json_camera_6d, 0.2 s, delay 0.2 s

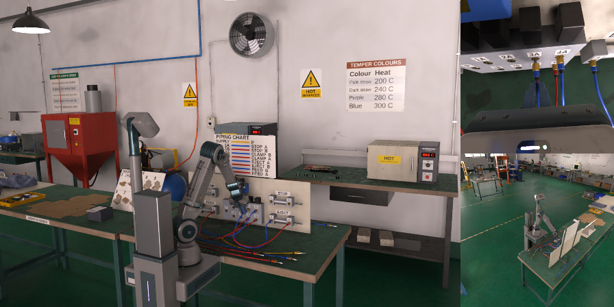R 77 345 2251, 27 78 56, 87 5 -49, 7. Base. Camera 1625, -3 -99 -16
{"arm": {"position": [0.077, 0.345, 2.251], "rotation": [0.414, -0.623, 0.664, 0.868, 0.051, -0.494], "gripper": 0.007}, "base": [0.000, 0.000, 0.000]}

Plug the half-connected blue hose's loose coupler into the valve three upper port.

{"arm": {"position": [0.083, 0.344, 2.258], "rotation": [0.415, -0.622, 0.664, 0.868, 0.051, -0.494], "gripper": 0.009}, "base": [0.000, 0.000, 0.000]}
